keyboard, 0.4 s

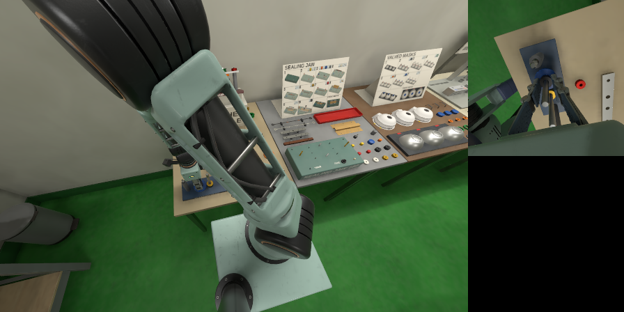R -157 643 287, 1 100 -1, -23 2 97, 27. Base. Camera 704, 0 83 56, 100 0 0

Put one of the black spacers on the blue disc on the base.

> f1 z40
